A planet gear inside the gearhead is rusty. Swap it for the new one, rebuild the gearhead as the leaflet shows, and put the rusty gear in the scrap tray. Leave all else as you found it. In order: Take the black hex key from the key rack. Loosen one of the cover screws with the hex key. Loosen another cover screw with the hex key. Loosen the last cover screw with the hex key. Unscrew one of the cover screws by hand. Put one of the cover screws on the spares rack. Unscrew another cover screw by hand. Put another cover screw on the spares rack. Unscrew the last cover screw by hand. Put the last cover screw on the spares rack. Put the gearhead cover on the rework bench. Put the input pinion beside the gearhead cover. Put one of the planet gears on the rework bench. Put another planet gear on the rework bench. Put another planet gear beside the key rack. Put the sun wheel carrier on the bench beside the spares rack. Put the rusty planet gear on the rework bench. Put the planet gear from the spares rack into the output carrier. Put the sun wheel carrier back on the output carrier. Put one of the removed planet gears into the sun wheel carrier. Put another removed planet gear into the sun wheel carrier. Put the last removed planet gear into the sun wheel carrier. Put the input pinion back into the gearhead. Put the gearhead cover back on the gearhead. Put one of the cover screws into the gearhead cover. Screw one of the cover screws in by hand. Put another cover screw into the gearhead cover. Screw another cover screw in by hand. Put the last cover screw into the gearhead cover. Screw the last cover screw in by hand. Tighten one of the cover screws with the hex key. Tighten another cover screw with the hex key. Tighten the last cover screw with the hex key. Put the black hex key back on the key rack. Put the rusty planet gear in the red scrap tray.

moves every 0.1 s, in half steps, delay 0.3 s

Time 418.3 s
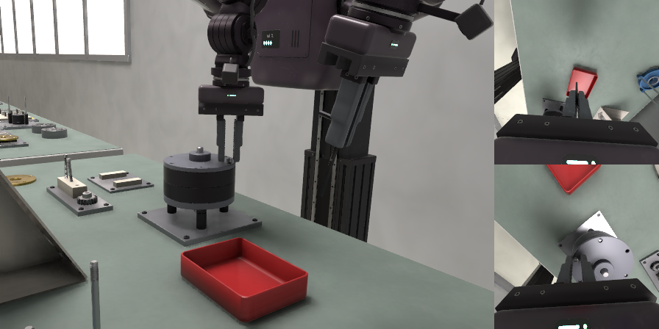C513 R493542441500600500400500490016e452449498 L526521370481597517434500425005e597447405

R500498503500500500495
hold
R500498503500500500497
hold
R497498502498500501497
hold
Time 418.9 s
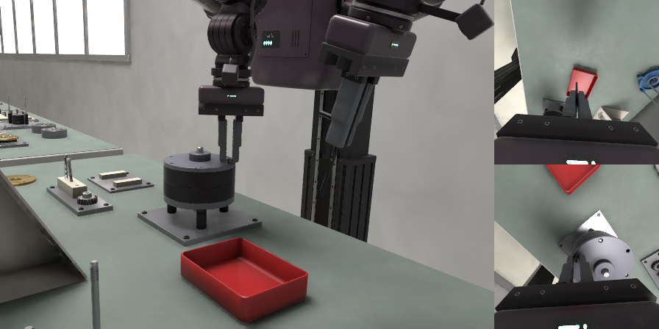C513 R494542441500600501400500490011e452449498 L526521370480597517434500425005e597447405

R497498502500478500500e509488498
R497498502500434500500
R497498502498402501500
R498498504498390501500e519466498
R498498504500388500500
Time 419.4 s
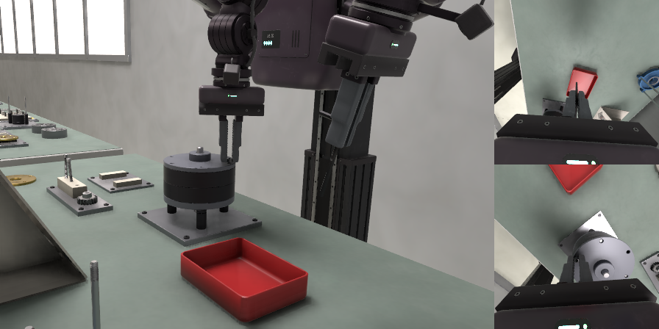C513 R494542441500600500401501484009e453448498 L526521370481597517434500425005e597447405

R498498504500390500500
R498498504498390501500e528464500
R498498504498388501500
R498498504498388501500
R498498504500390500500
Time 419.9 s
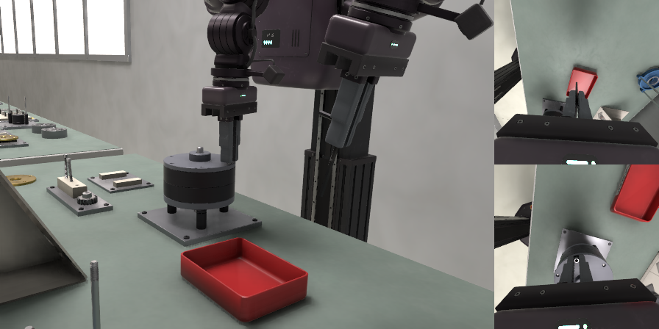C513 R494542441501600500459501409009e457440498 L526521370481597517434500425005e597446405

R498498504500390500500e516490495
R498498504498390501500e506500495
R498498504498390501500e503504498
R498498504498390501500e505504496
R498498504500390500500e505502496
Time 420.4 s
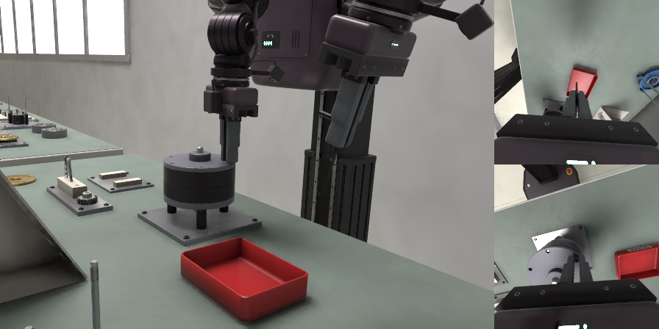C513 R494542440501600501559500419009e462432498 L526521370480597517434500425005e597447405

R498498504500390500500e506500495
R497498502500390500500e505502496
R497498502500390500500e502504496
R495498504498392501500e503502498
R495498504498392501500e503500498
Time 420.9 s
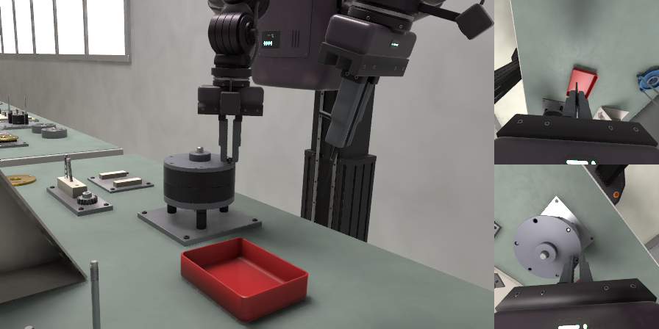C513 R494542440501600500600499501009e463432498 L526521370480597517434500425005e597447405

R495500504500390500500e503502498
R495500504500390500500e502504496
R495500504500404500500e505502496
R495500504500434500500
R495500504500464503500e505504496
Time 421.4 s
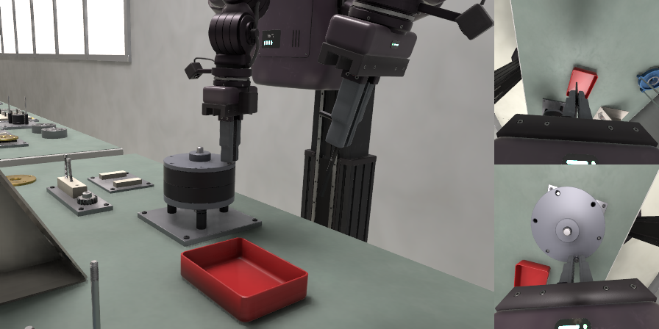C513 R494542440500600500540500592009e463432499 L526521370480597517434500425005e597447405

R495500504500486503500
hold
hold
R500498503500500500500
hold
